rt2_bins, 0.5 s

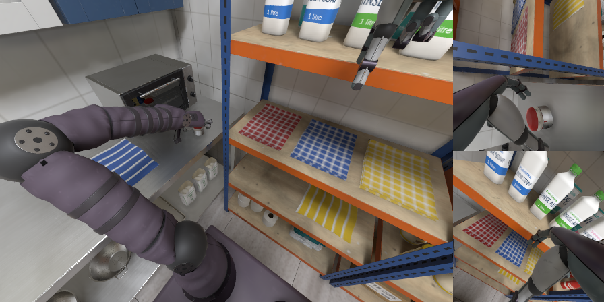R 413 25 891, 0 0 -100, 100 0 0, 114, tips 15 -25 137, 24 109 141, 6 109 141, -9 32 71, -22 32 63. L 473 550 470, 38 49 -79, -79 61 0, 99, tips 15 15 140, 24 -99 141, 6 -99 140, -9 -32 71, -22 -32 63. Camera 36 48 1001, 55 39 -73, 58 -82 0

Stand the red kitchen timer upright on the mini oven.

0 128 128 128 128 128 128 0 128 128 128 128 128 128 128 128 128 128 128 128 128 128 128 157 147 97 128 128 110 62 128 123 128 128 132 128 128 133 128 128 128 127 128 128 128
